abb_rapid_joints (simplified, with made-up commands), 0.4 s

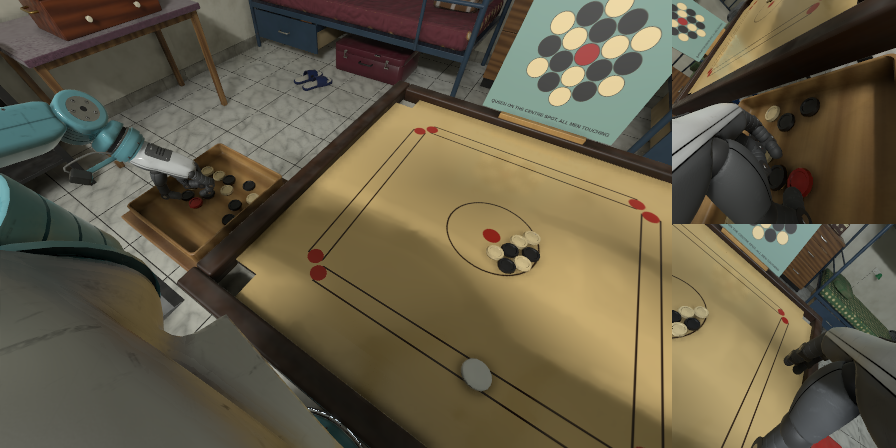R joints 86 50 -46 132 -123 105 -117, 526 -212 870, 0 0 -100, 100 0 0, 96, tips 15 -12 123, 21 106 124, 4 106 125. L joints 118 124 -115 100 120 -59 -76, 308 555 689, 0 0 -100, -78 62 0, 22, tips 16 -21 107, 17 -73 108, 6 -43 70. Torso joints 105. Camera 222 49 1143, 44 40 -81, 67 -74 0
T_ROB_R: MoveAbsJ [85.6,50.0,-46.4,132.1,-122.7,105.2,-117.1], v10, fine, tool0;
T_ROB_R: g_MoveTo 96.0;
T_ROB_R: Set_thumb [15.0,-11.9,123.1];
T_ROB_R: Set_index [21.2,105.6,124.3];
T_ROB_R: Set_middle [4.0,106.2,125.3];
T_ROB_L: MoveAbsJ [118.3,123.7,-114.6,99.7,119.6,-59.2,-76.0], v10, fine, tool0;
T_ROB_L: g_MoveTo 22.1;
T_ROB_L: Set_thumb [15.9,-21.1,106.8];
T_ROB_L: Set_index [16.6,-73.2,108.3];
T_ROB_L: Set_middle [6.2,-43.2,70.2];
Set_torso [105.0];

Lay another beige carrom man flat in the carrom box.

T_ROB_L: MoveAbsJ [115.0,123.3,-102.0,109.0,117.0,-62.6,-61.5], v200, fine, tool0;
T_ROB_L: g_MoveTo 21.7;
T_ROB_L: Set_thumb [16.9,-21.1,106.8];
T_ROB_L: Set_index [16.6,-72.2,107.3];
T_ROB_L: Set_middle [6.2,-43.4,73.5];
